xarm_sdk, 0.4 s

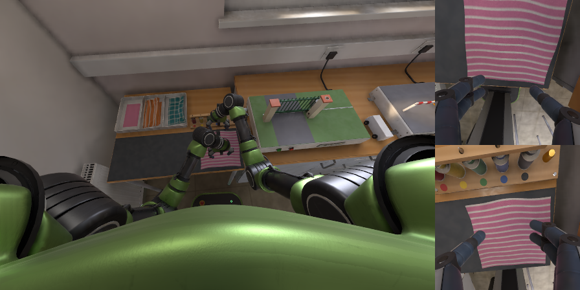R 537 -31 122, 0 0 -100, 2 -100 0, 71, tips 0 -45 146, 12 44 147, -12 43 147. L 369 -35 123, 0 -1 -100, 2 -100 1, 71, tips 0 45 145, 12 -44 147, -12 -44 146. Base. Head -3 66. Camera 92 -3 877, 40 -2 -91, -5 -100 0
right.set_servo_cartesian([537.5, -30.9, 122.4, -180.0, -0.2, 1.0])
right.set_gripper_position(482)
right.move_thumb(0.0, -45.0, 145.7)
right.move_index(11.5, 43.6, 146.6)
right.move_middle(-11.5, 43.5, 146.7)
left.set_servo_cartesian([369.0, -35.4, 123.5, 179.5, 0.0, 1.2])
left.set_gripper_position(482)
left.move_thumb(0.0, 44.7, 145.3)
left.move_index(11.5, -43.9, 146.6)
left.move_middle(-11.5, -43.8, 146.5)
base.move(0.0, 0.0, 0.0)
head.move(-3.1, 66.0)

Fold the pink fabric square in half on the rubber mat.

right.set_servo_cartesian([536.7, -36.2, 122.9, -179.8, -0.2, 0.9])
right.set_gripper_position(486)
right.move_thumb(0.0, -44.7, 145.7)
right.move_index(11.5, 43.3, 146.6)
right.move_middle(-11.5, 43.8, 146.7)
left.set_servo_cartesian([368.0, -40.5, 123.8, 179.6, -0.1, 1.2])
left.set_gripper_position(483)
left.move_index(11.5, -44.3, 146.6)
left.move_middle(-11.5, -44.3, 146.5)
base.move(0.6, 1.1, 0.0)
head.move(-3.1, 65.9)
